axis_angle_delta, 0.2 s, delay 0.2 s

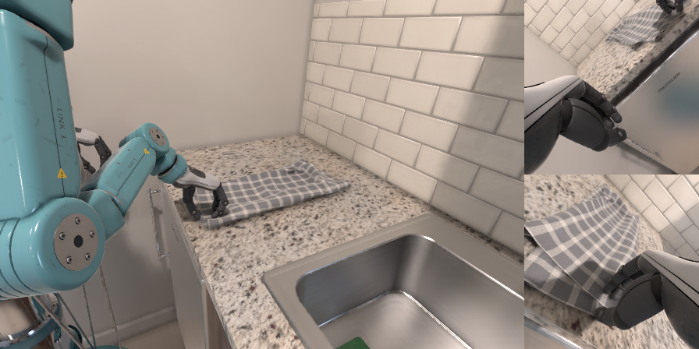R 254 -337 927, 2 -2 -100, 65 -76 3, 23, tips 15 28 124, 21 65 125, 4 66 124. L 308 31 955, 12 -13 -98, -66 73 -18, 10, tips 15 -34 124, 21 -59 125, 4 -60 125. Camera -243 -619 1324, 85 25 -46, 30 -95 5

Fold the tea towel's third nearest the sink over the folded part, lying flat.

right position: -0.2 -0.2 0.8; rotation: 0.81 0.59 0.00 0.5; gripper: 2.3; thumb: 0.0 0.0 0.0; index: 0.0 0.1 0.0; middle: -0.1 0.0 0.1
left position: 0.0 0.0 0.0; gripper: 1.0; thumb: 0.0 0.0 0.0; index: 0.0 0.0 0.0; middle: 0.0 0.0 0.0
